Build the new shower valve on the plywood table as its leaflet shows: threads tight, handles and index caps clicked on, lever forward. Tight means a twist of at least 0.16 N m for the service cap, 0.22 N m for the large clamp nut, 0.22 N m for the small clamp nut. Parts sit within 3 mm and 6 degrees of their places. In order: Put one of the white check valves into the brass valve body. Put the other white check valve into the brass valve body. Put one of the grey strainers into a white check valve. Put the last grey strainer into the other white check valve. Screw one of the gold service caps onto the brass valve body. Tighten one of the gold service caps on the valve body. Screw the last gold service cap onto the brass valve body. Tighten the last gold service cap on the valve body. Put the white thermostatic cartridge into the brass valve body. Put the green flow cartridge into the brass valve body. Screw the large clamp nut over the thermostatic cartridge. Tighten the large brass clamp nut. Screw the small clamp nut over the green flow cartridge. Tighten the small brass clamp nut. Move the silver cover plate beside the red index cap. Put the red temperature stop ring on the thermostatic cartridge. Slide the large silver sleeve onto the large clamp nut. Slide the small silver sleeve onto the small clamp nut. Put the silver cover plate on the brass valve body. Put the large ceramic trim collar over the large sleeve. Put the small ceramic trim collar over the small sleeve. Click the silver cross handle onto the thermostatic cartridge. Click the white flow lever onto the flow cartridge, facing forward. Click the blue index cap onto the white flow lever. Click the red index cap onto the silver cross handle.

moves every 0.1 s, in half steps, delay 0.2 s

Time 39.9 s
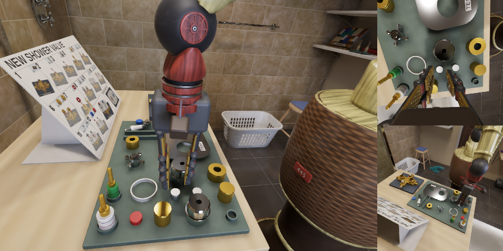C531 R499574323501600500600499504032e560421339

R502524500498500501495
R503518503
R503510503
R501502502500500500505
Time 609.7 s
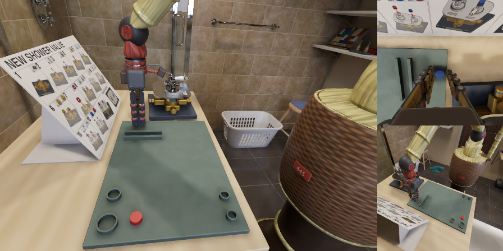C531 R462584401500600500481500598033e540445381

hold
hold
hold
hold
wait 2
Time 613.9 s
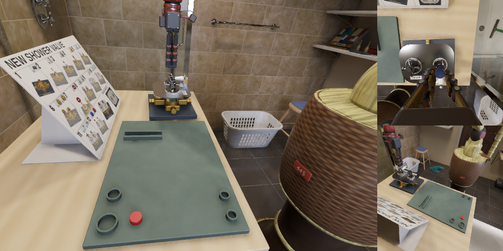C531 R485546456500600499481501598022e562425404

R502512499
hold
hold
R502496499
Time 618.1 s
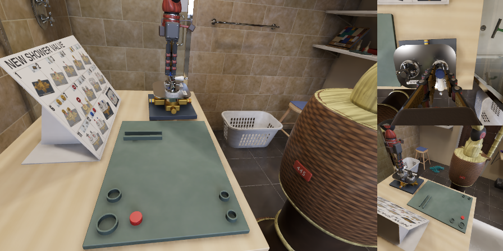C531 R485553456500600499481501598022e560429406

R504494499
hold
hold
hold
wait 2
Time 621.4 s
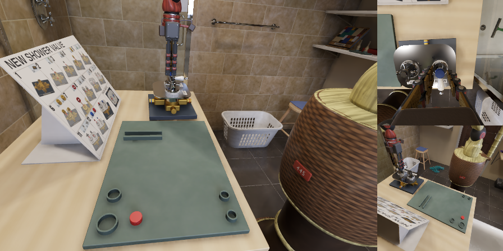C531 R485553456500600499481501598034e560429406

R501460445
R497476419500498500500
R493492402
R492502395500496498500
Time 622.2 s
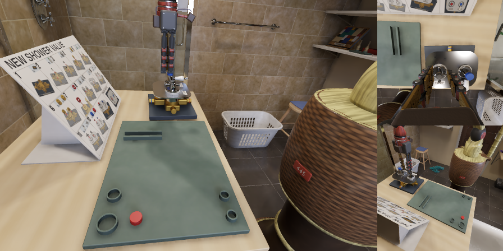C531 R483544426499600501478499598034e564417387

R498508397
R500512397498498500500
R502514398498498500500
R502516400
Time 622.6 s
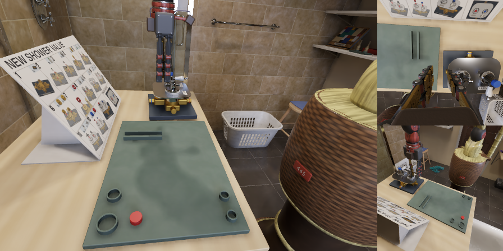C531 R482546407499600501477499597034e564415380

R502516400498498501500
R502518400498496500500
R504516400
R504518398
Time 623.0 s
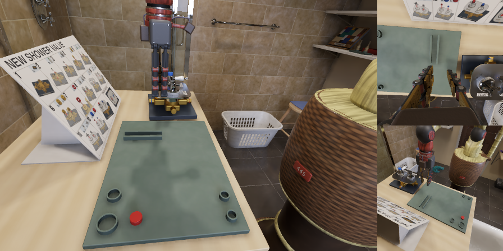C531 R482550382499600501475499597034e563415368

R502518400498498501500
R502518400
R504516400498498501500
R504516400500496500500
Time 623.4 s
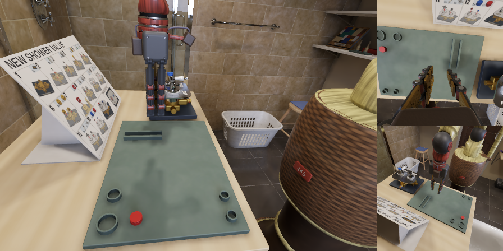C531 R482555360500600501473499596034e561416358

R501518402
R501518402498498500500
R503520402
R503522404498498501500
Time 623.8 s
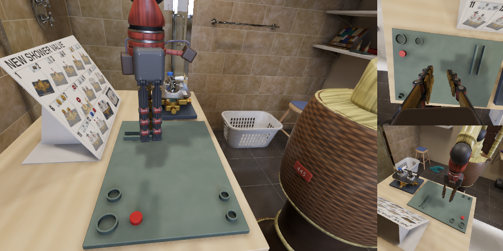C531 R482559338500600502472498596034e559419347

R502528408
R501546420
R498560432
R500558451
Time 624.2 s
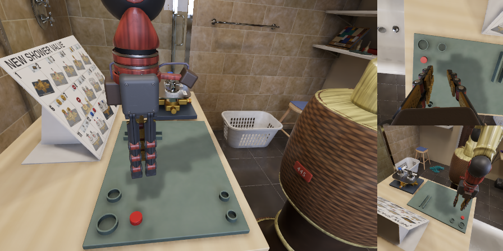C531 R482565320500600501471499596034e557423339

R500542467
R501520486498498501500
hold
hold
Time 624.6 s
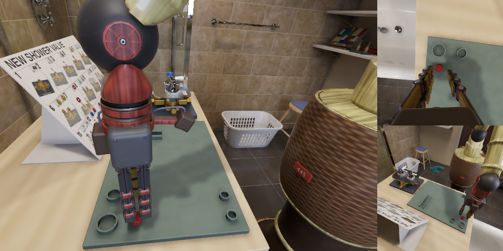C531 R481577308500600501471499596034e551432331

hold
hold
hold
hold
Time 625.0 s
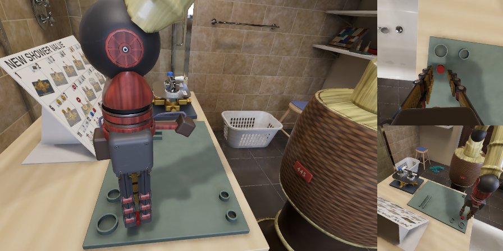C531 R482578307499600501470499595034e551432331

hold
R501496506
hold
hold
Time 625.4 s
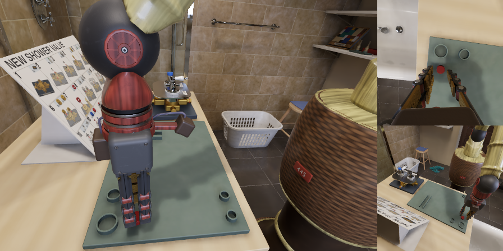C531 R482578308499600501470499595034e551432331

hold
R501498502
R501502502
R500504502500502500503
R498506500498502500503
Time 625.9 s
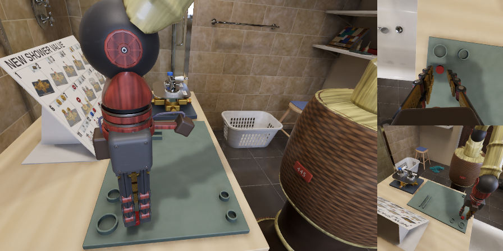C531 R481578308499600501470499595034e551433331

R498506500498500500503
R500508502500500500503
R501508502500500500496
R502508500
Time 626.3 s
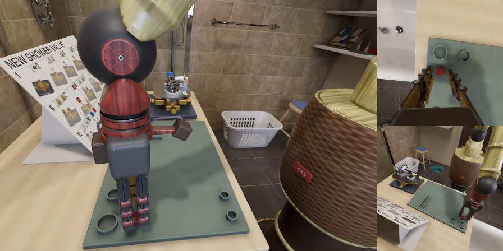C531 R481580308500600500470500596037e550434331

R500508502
R500506502
R501504502
hold
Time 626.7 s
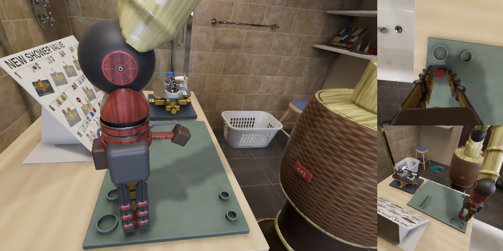C531 R481583307500600500470500596033e549436331

R501498502
hold
hold
R501498502500500500483
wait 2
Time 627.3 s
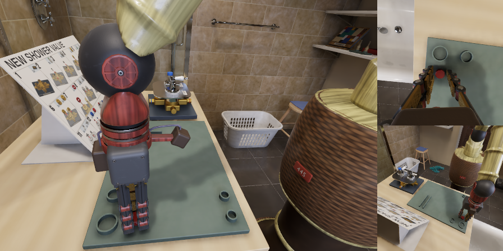C531 R481583307500600500470500596033e548436331

hold
hold
hold
hold
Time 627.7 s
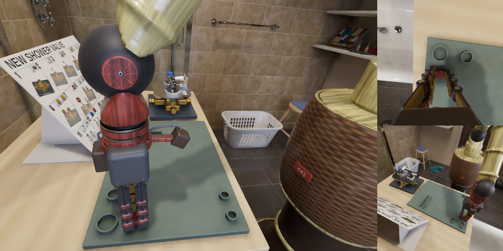C531 R481583307500600500470500596022e548436331

hold
hold
hold
R501476502
R503452503
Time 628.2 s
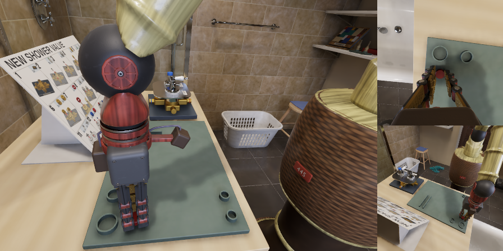C531 R481583307500600500470500596022e548436331

R502428507
R504418515
R503426538500502500500
R506444561
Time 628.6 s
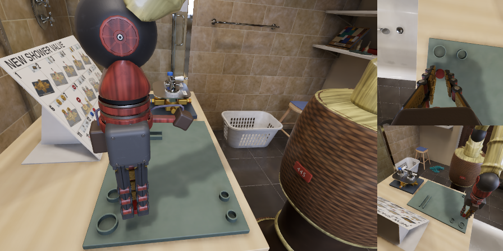C531 R481571309499600500470500595022e554428333

R507462582500502498500
R507468592500504498500
R510470595
R512470595502504500500
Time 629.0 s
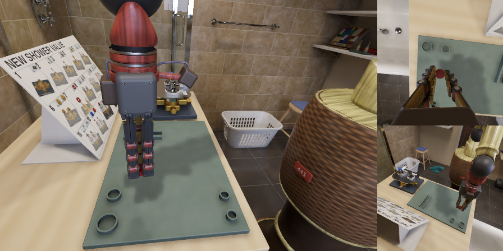C531 R482561324500600499472500596022e558421342

R512472595
R512472594500502498500
R510472593500504498500
R510474595
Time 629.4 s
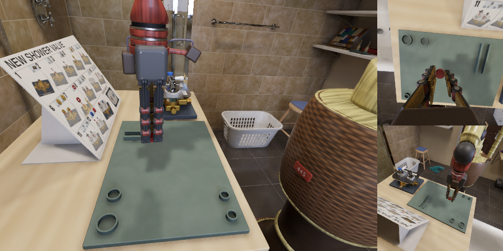C531 R484556342499600499474500597022e561417350

R508474595502502500500
R508472595502504500500
R508470593
R508470593502502500500
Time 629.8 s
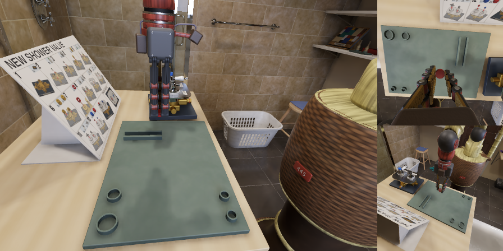C531 R485551362500600499476501597022e565413359

R510470593502504500500
R510470593
R510472593
R508474593502502499500
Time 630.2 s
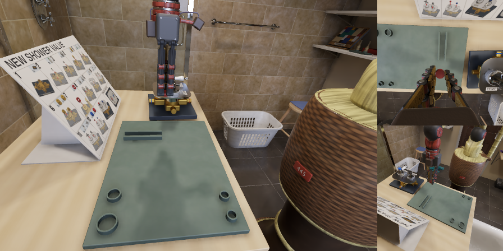C531 R487545383499600499479501598022e568411368

R510478593502504499500
R510484593
R508490595
R506494596
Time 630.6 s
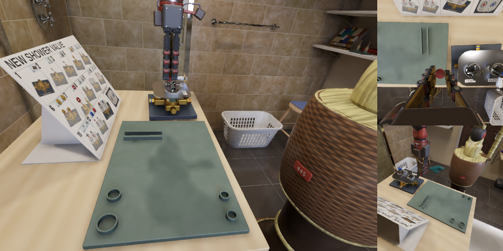C531 R489541403500600499481501598022e570410376

R508496595
R509496591
R506496569
R504500544
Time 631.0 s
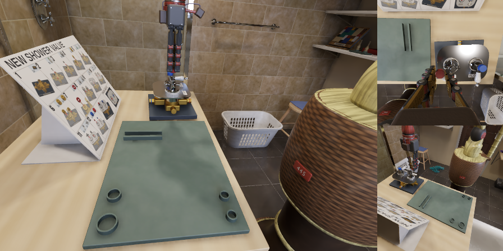C531 R490540427500600499481501598022e569413388

R504500519
hold
hold
hold
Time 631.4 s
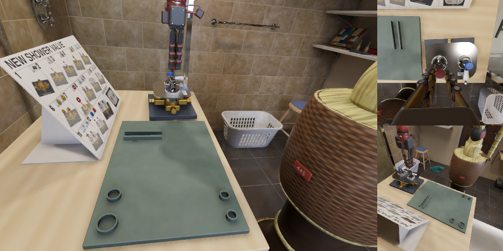C531 R490541433500600500481500598022e568415391

hold
hold
hold
R503496497
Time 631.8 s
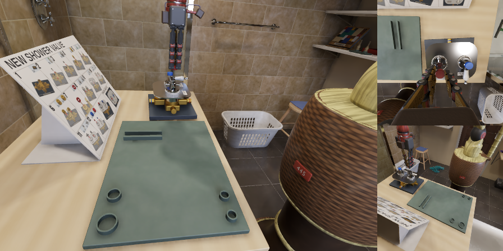C531 R490541433500600500481500598022e569415391

R503496495
hold
hold
hold
R500504498
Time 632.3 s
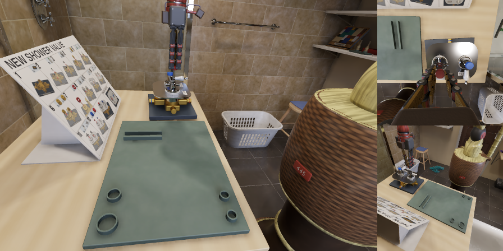C531 R490541432500600500481500598022e569415391

R501514496
R501526496500500502500
R501532496
R502528499
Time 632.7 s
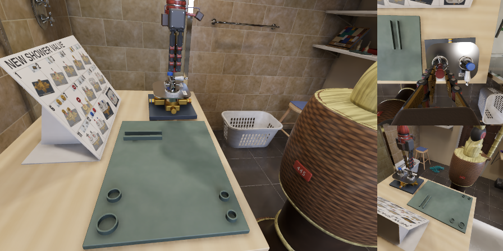C531 R490543432500600500481500598022e568415391

R502520499
R502508499
hold
hold
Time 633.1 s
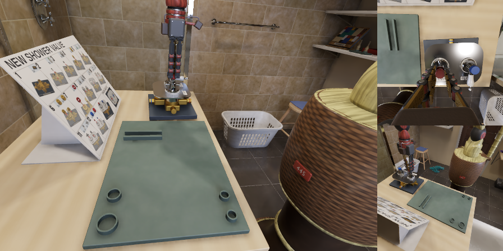C531 R490550432500600500481500598022e566418392

hold
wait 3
R502498499
R502500499
R502500499
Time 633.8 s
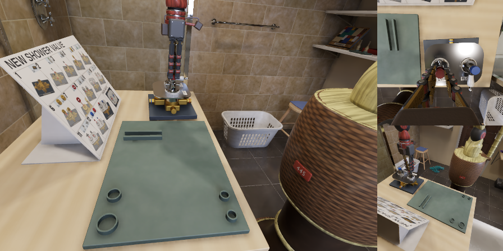C531 R490550432499600500481500598022e566418392

R502500499
R502500499
R502500499
R502500499
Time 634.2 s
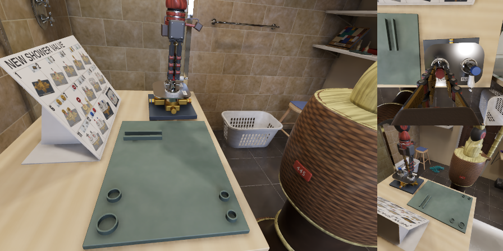C531 R490551432499600500481500598022e565419393

R502502499
R502502499
R502500499
R502500499
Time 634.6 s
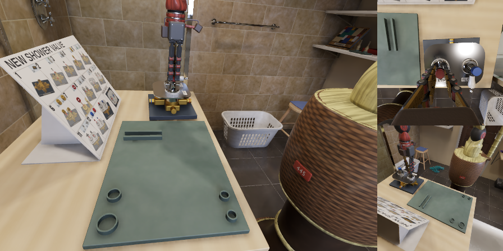C531 R490552432499600500481500598022e565419393

R502502499
R504502499
R504500499
R504500499
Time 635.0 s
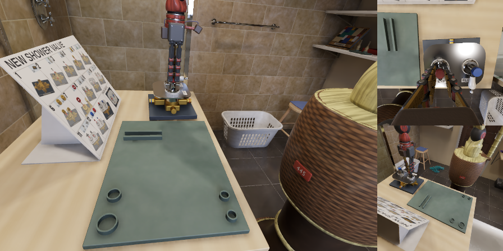C531 R490553432499600500481500598022e564420393

R504502499
R504504499
R504506499
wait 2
R502508499
hold
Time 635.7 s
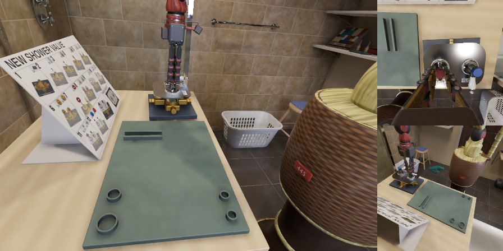C531 R490553432499600500481500598022e564420393

R505508497
R504508499
hold
hold
hold
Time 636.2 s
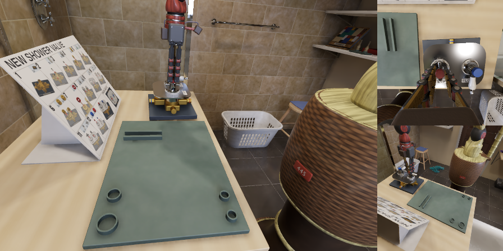C531 R490553432499600500481500598022e564420393

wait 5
R504506499
R504502499
hold
R504498499
hold
R504496499
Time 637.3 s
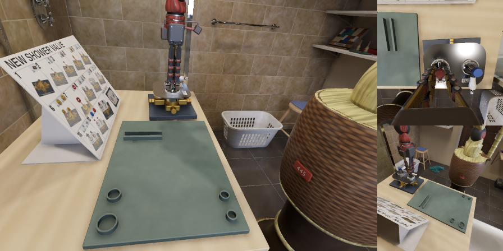C531 R490553432500600500481500598022e564420393

R504494499
hold
hold
hold
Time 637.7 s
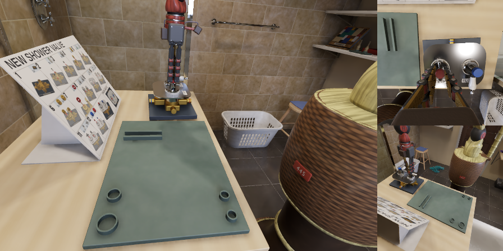C531 R490553432500600499481500598022e564420393

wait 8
R502494499
hold
hold
hold
hold
hold
hold
hold
R504496499500500500515
R504496499500500500514
hold
hold
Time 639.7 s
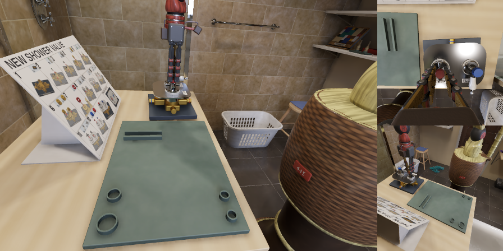C531 R490553432500600499481501598022e564420393

hold
R502498499
R500498498
hold
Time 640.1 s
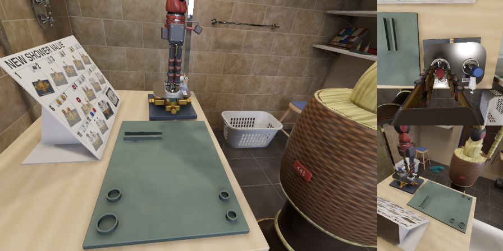C531 R490553432500600499481501598034e564420393

hold
hold
R502478499500500500503
R503456497500500500508
R504434493
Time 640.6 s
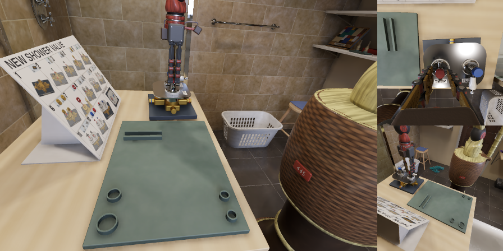C531 R490553432500600499481501598036e565420393

R508428483500500500527
R515442464
R520462443500500500540
R524476426500498500533
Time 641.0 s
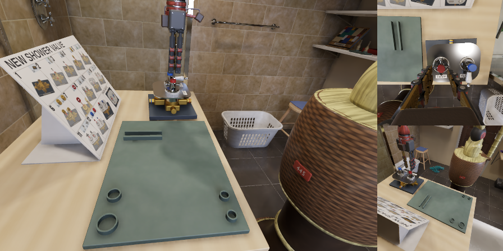C531 R490542431499600499481500598042e569414390

R526480418500498498540
R527486414500500498536
R527488414500500500540
R529486414500498500537
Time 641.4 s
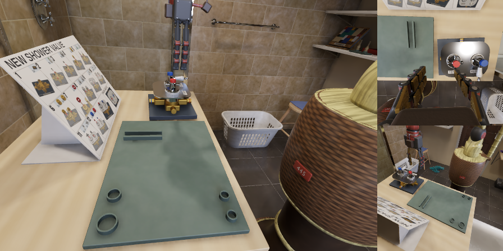C531 R495535414500600500480500598080e577406379

R528484416498498500538
R523486431
R516490452
R508494475
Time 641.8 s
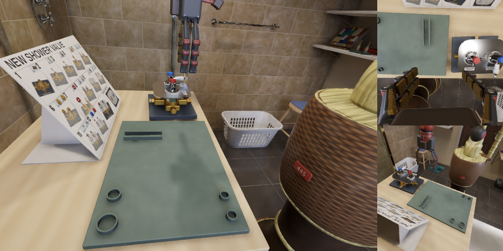C531 R501533396499600501479499598115e584402371

R504496493
hold
hold
hold
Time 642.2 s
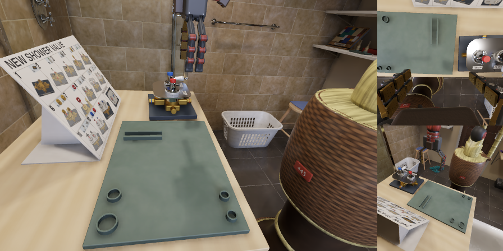C531 R502532391500600500479499598131e585401370

hold
hold
hold
hold
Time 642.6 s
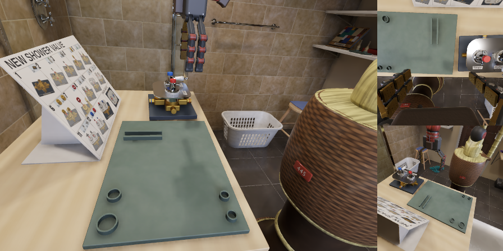C531 R502532392500600500479500598131e584401370

hold
hold
hold
hold
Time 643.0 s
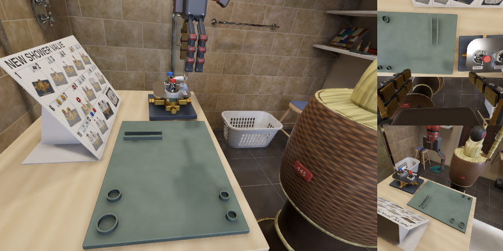C531 R502532392500600500479500598131e584401370

hold
hold
hold
hold
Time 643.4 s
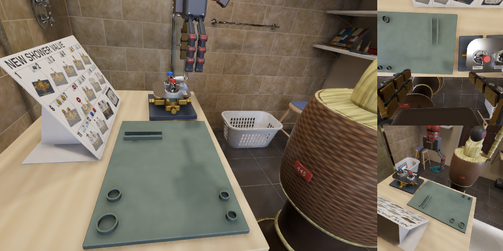C531 R502532392500600500479500598131e584401370

done
